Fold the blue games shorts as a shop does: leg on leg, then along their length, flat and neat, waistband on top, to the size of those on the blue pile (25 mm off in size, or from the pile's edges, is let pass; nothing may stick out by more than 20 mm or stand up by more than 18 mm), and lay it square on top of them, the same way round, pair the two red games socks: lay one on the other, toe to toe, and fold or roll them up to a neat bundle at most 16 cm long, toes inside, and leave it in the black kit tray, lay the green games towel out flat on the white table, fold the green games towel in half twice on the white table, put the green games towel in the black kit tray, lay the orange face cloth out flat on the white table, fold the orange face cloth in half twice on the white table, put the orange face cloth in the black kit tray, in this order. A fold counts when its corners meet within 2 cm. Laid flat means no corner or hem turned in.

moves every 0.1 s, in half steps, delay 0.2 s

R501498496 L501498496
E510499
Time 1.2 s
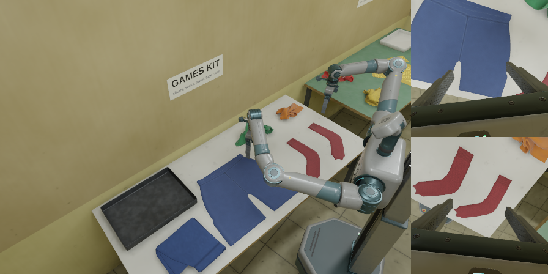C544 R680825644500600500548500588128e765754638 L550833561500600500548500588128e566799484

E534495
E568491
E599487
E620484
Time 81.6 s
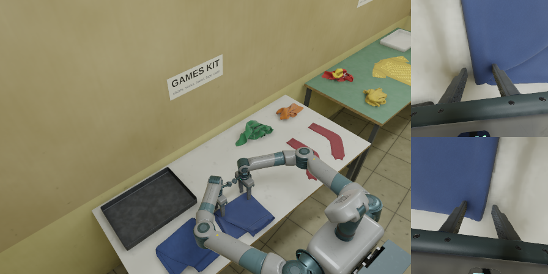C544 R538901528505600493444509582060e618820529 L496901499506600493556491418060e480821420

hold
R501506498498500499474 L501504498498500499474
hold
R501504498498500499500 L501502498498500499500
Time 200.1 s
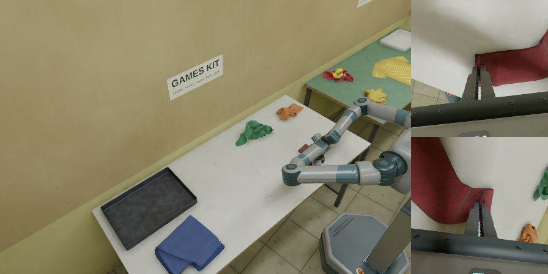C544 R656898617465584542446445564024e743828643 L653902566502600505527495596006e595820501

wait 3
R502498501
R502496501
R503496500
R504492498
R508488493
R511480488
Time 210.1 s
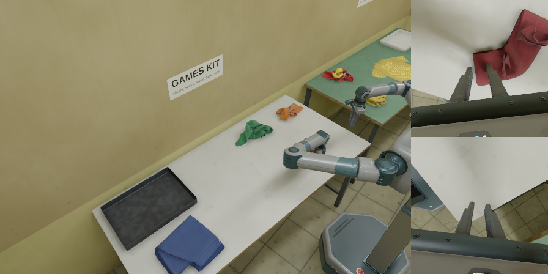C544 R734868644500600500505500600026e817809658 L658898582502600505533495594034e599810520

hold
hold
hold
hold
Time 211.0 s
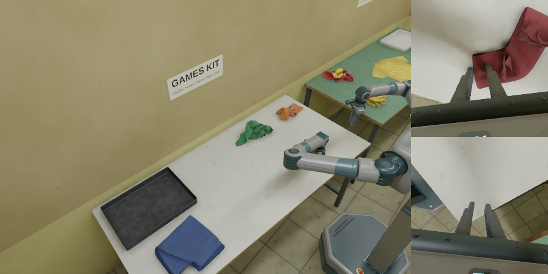C544 R734868644500600500505500600026e817809658 L659901582502600505533495594031e599812521

L502506504
L503506502500500500497
L504506505
L503506502497500500497
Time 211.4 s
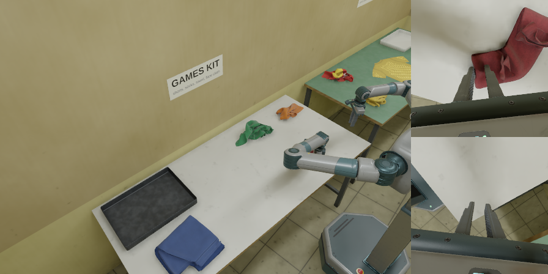C544 R734868644500600500505500600026e817809658 L659901583502600505534494594024e600812522

L502506504e505498514
L503506502498500499497e504498511
L503508502500500500500
L502506501500500500497
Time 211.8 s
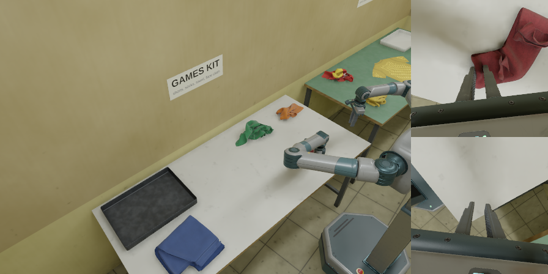C544 R734868644500600500505500600026e817809658 L659901585502600505534495594016e600811523

hold
L500508497500500500497
hold
L501508496500500500497
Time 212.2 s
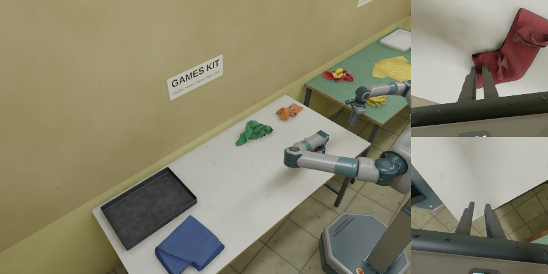C544 R734868644500600500505500600026e817809658 L659901585502600505534495594013e600811524

hold
hold
hold
hold
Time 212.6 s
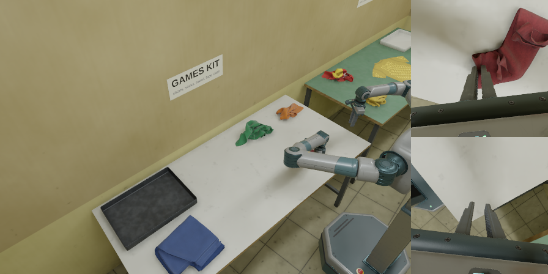C544 R734868644500600500505500600026e817809658 L660901585502600506534494594009e600811523

hold
L500496497500498497497
L499484502501496496504
L498466509503492490504
L497450518505486484500
L495442524504480478500
L494442528500476473500
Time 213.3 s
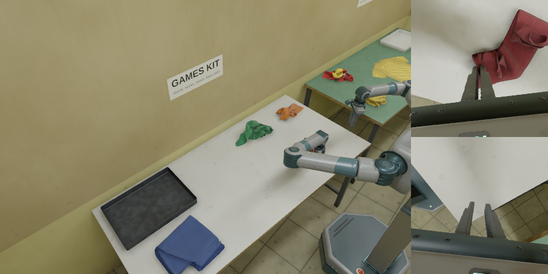C544 R734868644500600500505500600026e817809658 L659899586504600506532493595005e600811522

L494450531498472473500
L495458534495470474500
L495464536492468477500
L494468538490466480500
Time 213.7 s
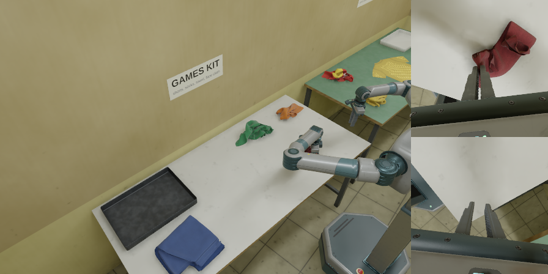C544 R734868644500600500505500600026e817809658 L658889591518598508515489598005e598808517

L494474538489464484500e508490523
L493478540487464488500e510490530
L493486540486464492500
L493492540484464495500
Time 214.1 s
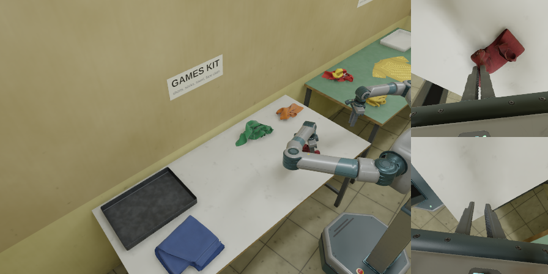C544 R734868644500600500505500600026e817809658 L657885597527596507497494600005e598807518

L494500538483464500500
L494506538481466506500
L494510538481466508500
L494514538480466510500
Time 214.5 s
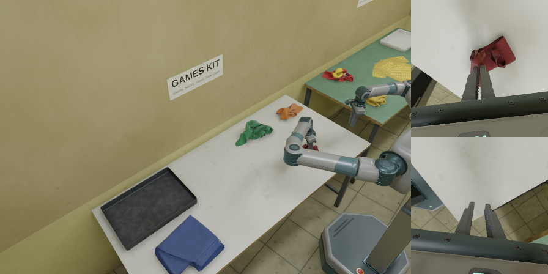C544 R734868644500600500505500600026e817809658 L656883605530595503474505596005e601806527

L495520536484466515500
L494524535486468519500
L495530534486470525500
L494534531488472526500
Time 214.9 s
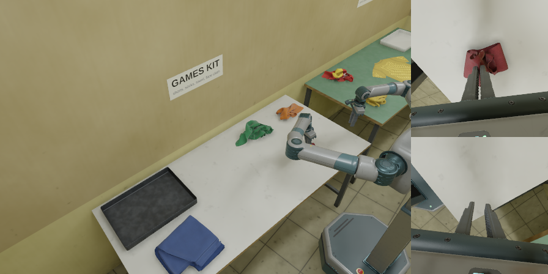C544 R734868644500600500505500600026e817809658 L655886611523597497455513588005e607805537

L497538528492476527500
L496538522495480526500
L496532515499486522500
L497524508499490514500e521500526
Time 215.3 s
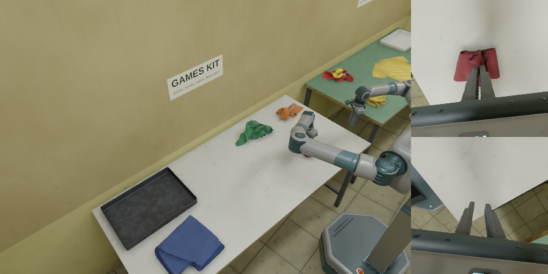C544 R734868644500600500505500600026e817809658 L654892616511599494441512580005e612805545

L499512504501496508500
hold
hold
hold
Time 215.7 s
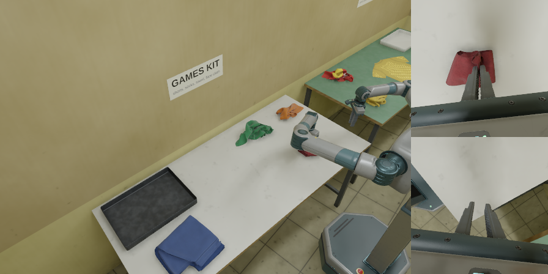C544 R734868644500600500505500600026e817809658 L654896619502600493435506576005e616805550

L500500497
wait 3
L498492499507500500500
L499482502513500502500
L499482502513498502500
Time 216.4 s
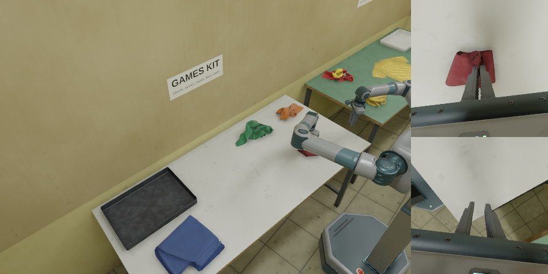C544 R734868644500600500505500600026e817809658 L654896619501600493435506576005e616804550

hold
hold
hold
hold
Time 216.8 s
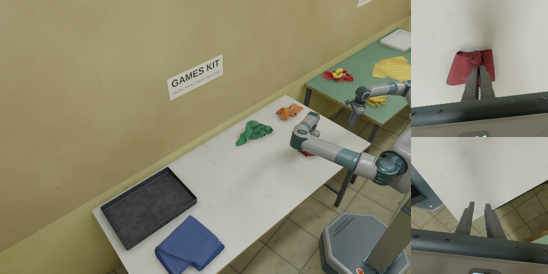C544 R734868644500600500505500600026e817809658 L654894619500600499435500576005e614803548

L500498497500500500540
L498496499
L497496500498500499500
L495496504496500495500
L490498507495500494500
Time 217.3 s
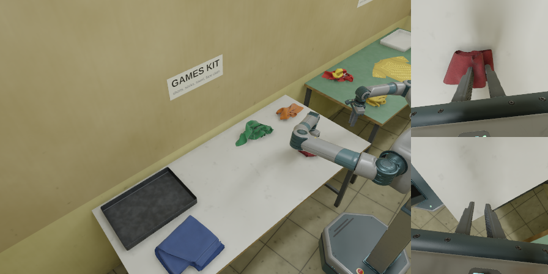C544 R734868644500600500505500600026e817809658 L654894619500600499435501576045e614803548

L485500514493500492500
L482504517490500493500
L482510517490500493500
L488516513492500494500
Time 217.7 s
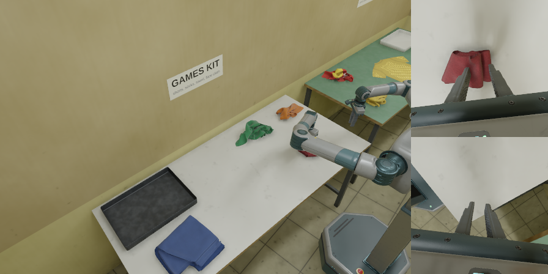C544 R734868644500600500505500600026e817809658 L652894621504600496435506576045e615805550

L492520507495500494500
L496524502
L500528497497500498500
L500524497
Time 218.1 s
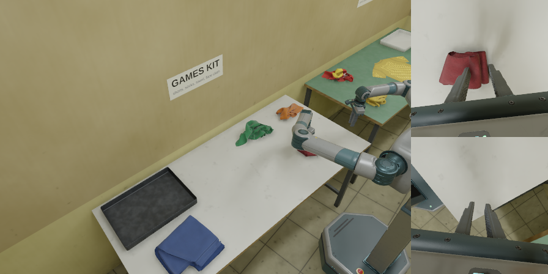C544 R734868644500600500505500600026e817809658 L650896624507599491435512575045e617807552

L500518497498500499500
L500514497
hold
hold
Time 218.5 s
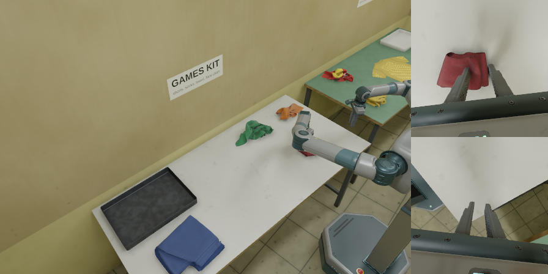C544 R734868644500600500505500600026e817809658 L650899624509599489435514575046e619810553

hold
hold
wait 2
L500512497495500496500
L500512497490500490500
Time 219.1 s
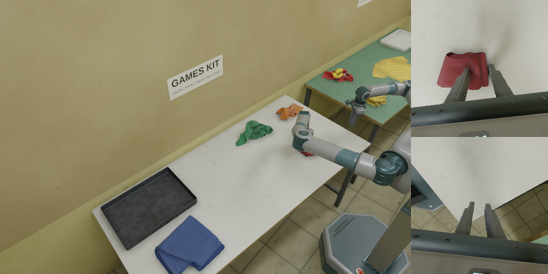C544 R734868644500600500505500600026e817809658 L650900624510599488436515575046e619810553

L500512497485500486500
L500510497485500486500
L500508497489500492500
L500508497495500496500
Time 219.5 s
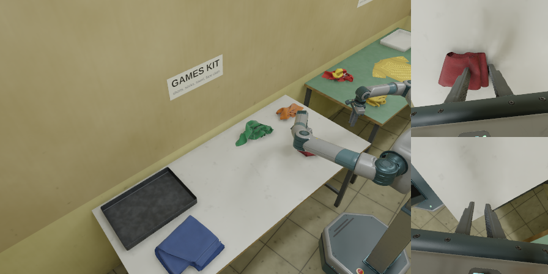C544 R734868644500600500505500600026e817809658 L650900624515597483436523574046e621812555

hold
hold
hold
L501506496502500501497
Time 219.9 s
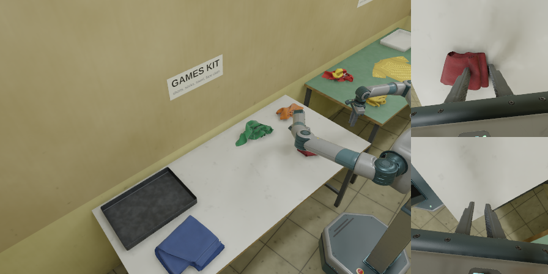C544 R734868644500600500505500600026e817809658 L650900624519596478438530573046e623814557

L503506492502500501508
L503506492502500501508
L503506492503500502508
L503506492502500501508
L504506491502500501508
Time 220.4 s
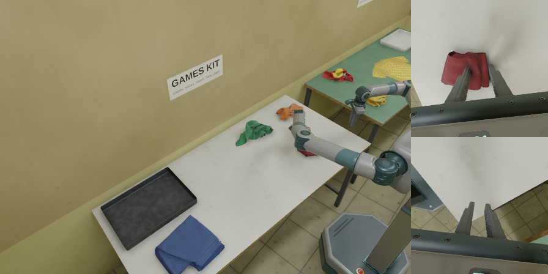C544 R734868644500600500505500600026e817809658 L650900623519596478438530573042e623814557

L504506491502500501508e500500503
L504506491502500501508e498498499
L504506491502500501508
L504506491502500501508
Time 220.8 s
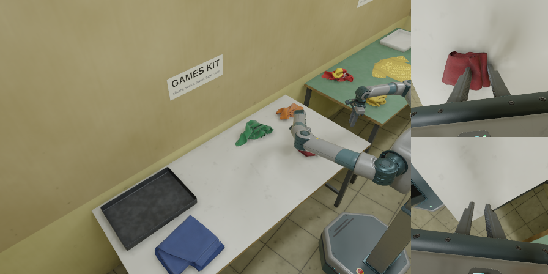C544 R734868644500600500505500600026e817809658 L651900623519596478438529573039e622813556

L504506491499500502508
L504506491499500502508
L504508491500500500508
L504506491502500501508
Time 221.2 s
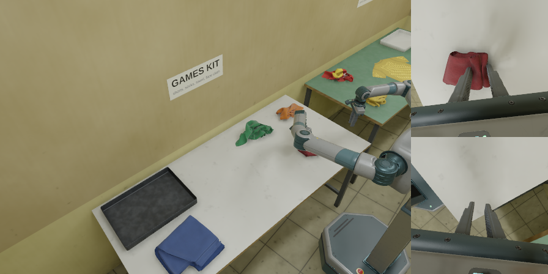C544 R734868644500600500505500600026e817809658 L651900622519596478438529573035e622812556

L503506490502500501508
L502506491502500501508
L503508492500500500508
L502508494500500500508
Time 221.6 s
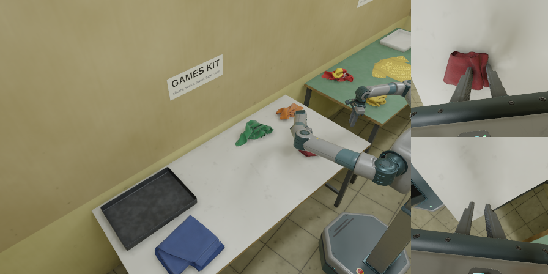C544 R734868644500600500505500600026e817809658 L652900622519596478438529573032e621812556

hold
L502508494502500501508
hold
L499508494500500503508
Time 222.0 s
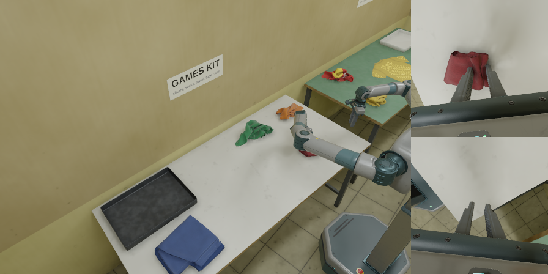C544 R734868644500600500505500600026e817809658 L652900621519596478438529573029e621812555

hold
L501508496500500500508
hold
L499508494500500500508
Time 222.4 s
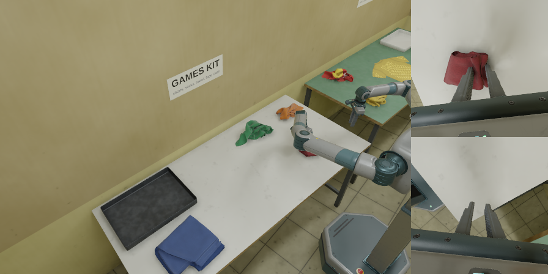C544 R734868644500600500505500600026e817809658 L652899621519596478437529573028e621812555

hold
L501510496500500503508
hold
hold
hold
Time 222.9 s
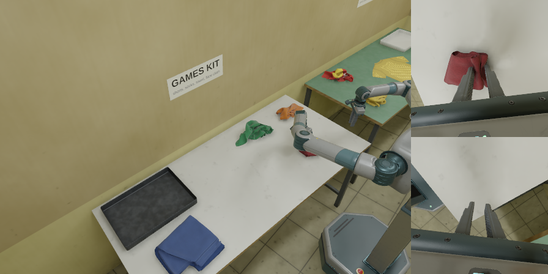C544 R734868644500600500505500600026e817809658 L652899621519596478437529572026e621812556

hold
L499508494500500500504
hold
L498508496502500501504
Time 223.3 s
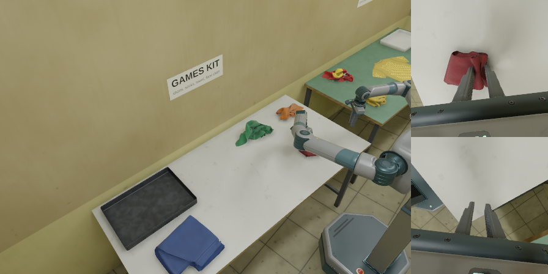C544 R734868644500600500505500600026e817809658 L652899621519596478438529572022e622812556

hold
L498510496502500501504
hold
L498510496502500501504
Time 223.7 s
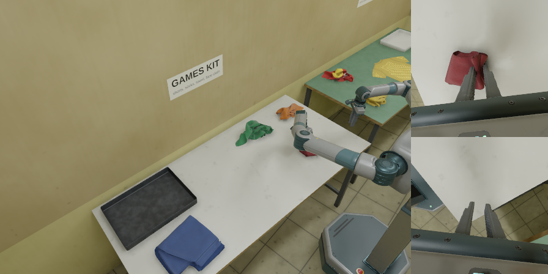C544 R734868644500600500505500600026e817809658 L652899621519596478438529572016e621812556

hold
L500510497502500501504
hold
L500510497502500501504
hold
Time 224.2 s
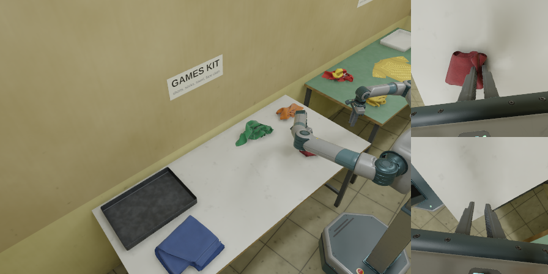C544 R734868644500600500505500600026e817809658 L652899621519596478438529572013e621812555

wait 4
L498504496503500502500
L499498494504500505500
L502486494507500508500
L503472492510500510504
L507462490513500510500
L508456486514500511504
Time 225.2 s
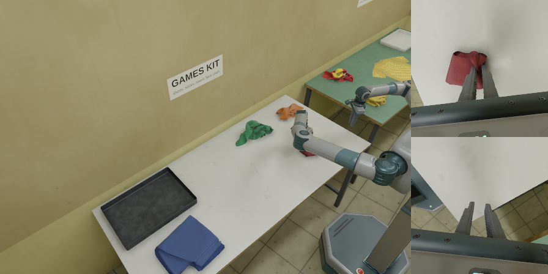C544 R734868644500600500505500600026e817809658 L652898621517597480437526573012e619810554

L511454486514500511500
L512456484513500510500e483460482
L511466486510500507500
L507476488506500505500
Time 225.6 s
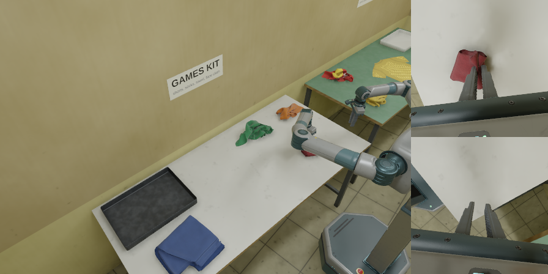C544 R734868644500600500505500600026e817809658 L654891619510599488436516575011e615803550

hold
hold
hold
hold
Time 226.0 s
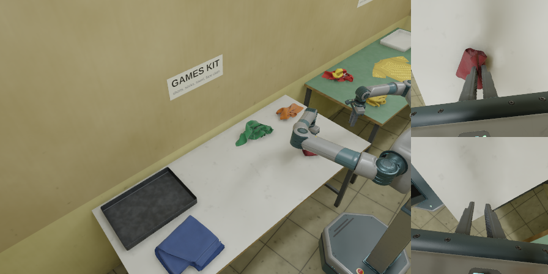C544 R734868644500600500505500600026e817809658 L655887618507599492435511575011e614800548

hold
L502492497502502501500
L502486494
L504476491503506502500
L505466486505508504500
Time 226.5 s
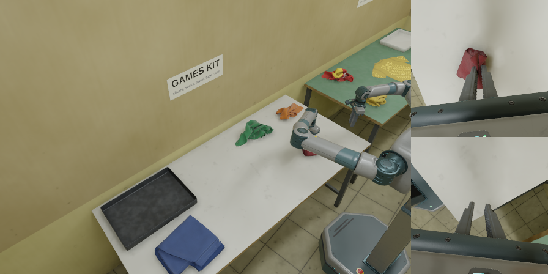C544 R734868644500600500505500600026e817809658 L655887618507599492436511576011e614800548

L505456484506512505500
L503450480506514505500
L500450480506514505500
L497450480506514505500
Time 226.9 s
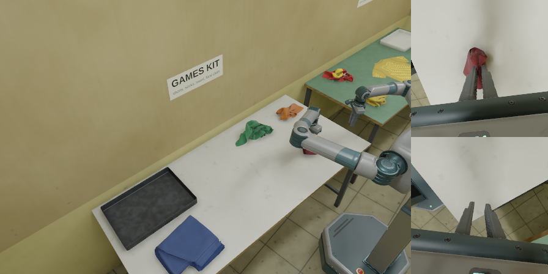C544 R734868644500600500505500600026e817809658 L656881616504600495439507579011e613797546

L493454482506516505500
L489458484506520505500
L486462485505526504500
L485464484502532504500e494474485
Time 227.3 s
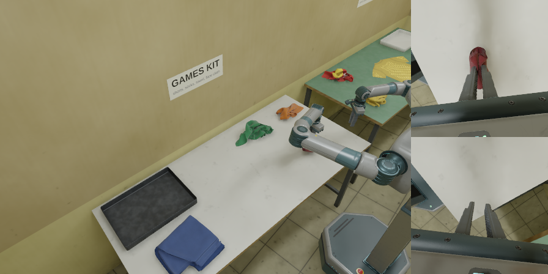C544 R734868644500600500505500600026e817809658 L655872613501600499448501585011e610791542

L479466482502538504500
L474466481502540504504
L471468476502540504500
L468468476500540503500
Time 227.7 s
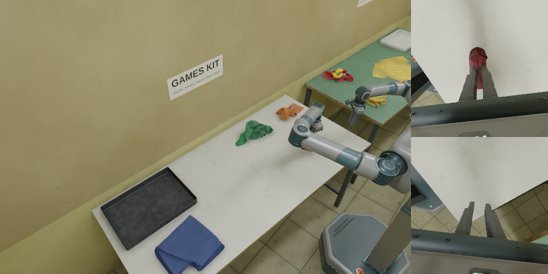C544 R734868644500600500505500600026e817809658 L652867610498600501466499594011e608786538

L465470474500540503500
L463472472500540503500
L460474470500540503500
L460474470502540504500
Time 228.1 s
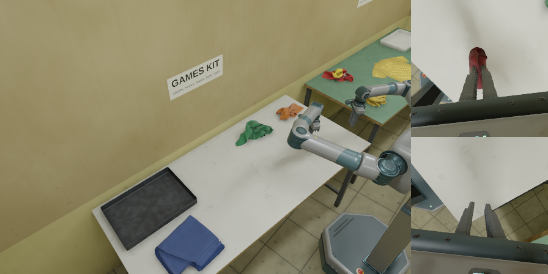C544 R734868644500600500505500600026e817809658 L647862607497600502486498599011e606785534

L460476467502540504500
L460480467502540504500
L458482469500540503500e482492454
L460486470500542503500
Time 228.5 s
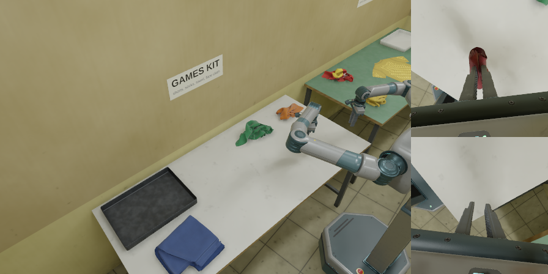C544 R734868644500600500505500600026e817809658 L640858602496600504510497599011e602783526

L460486470499544504500
L460488470500546507500
L460488470500546507500
L460490470501548508500
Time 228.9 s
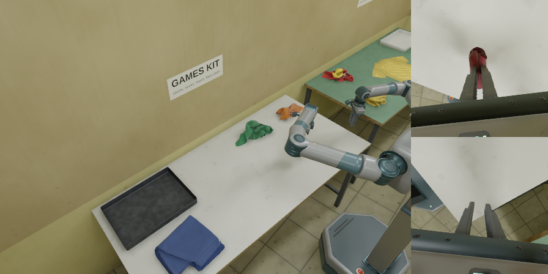C544 R734868644500600500505500600026e817809658 L633856597495600505534497594010e599782518

L458490469501548508500
L456492469500548510500
L456492469500548510500
L457492468498548509500
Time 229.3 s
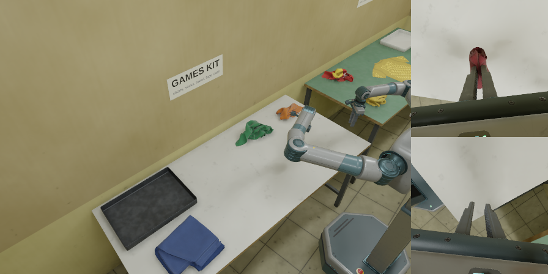C544 R734868644500600500505500600026e817809658 L625855592492599508562499579010e596783509

L455490466500548510500e490498450
L455492466500546510504e492498451
L452492467500546510500
L454494465498548509500
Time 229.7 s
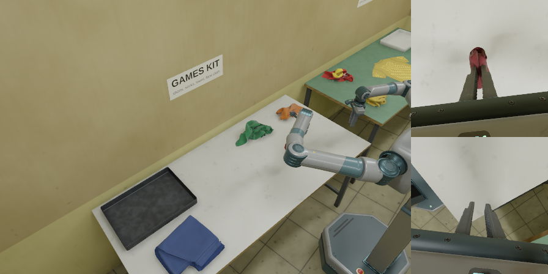C544 R734868644500600500505500600026e817809658 L618853588489599510579502561010e595783502

L452494467498548509500
L452494467500548507500
L457496468501544508500
L460496470501540508500
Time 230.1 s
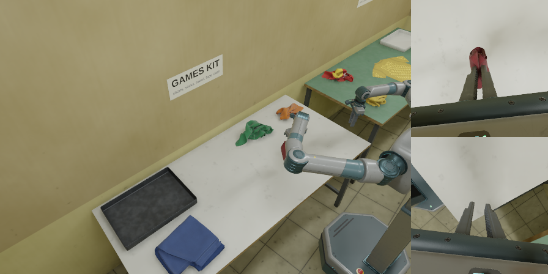C544 R734868644500600500505500600026e817809658 L610853582488598513593507537010e593784493

L470498477500530507500
L479498484499520504500
hold
hold
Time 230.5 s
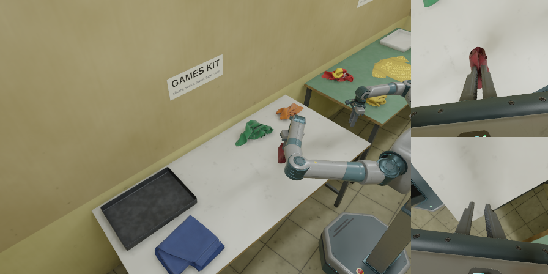C544 R734868644500600500505500600026e817809658 L603852578487598516598510517010e592785484

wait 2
L501498498500502500500
hold
L501498498
hold
